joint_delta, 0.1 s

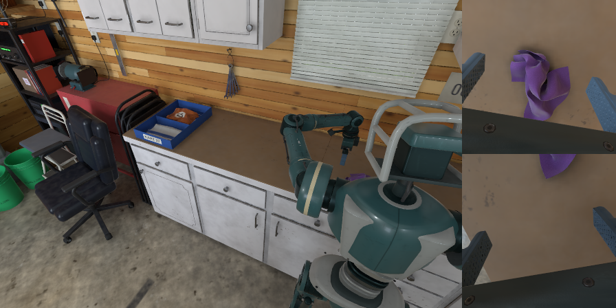R joints 97 26 -97 80 97 -87 -38, 530 -115 174, 0 1 -100, 100 3 0, 110. L joints 100 32 -101 85 99 -84 -36, 522 151 176, 0 -2 -100, 100 5 0, 110. Torso joints 490. Base. Camera -567 163 984, 67 39 -63, 47 -88 -5

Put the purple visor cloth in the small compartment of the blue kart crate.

R500499500499500500500500 L500501500500500500499501 B500495500
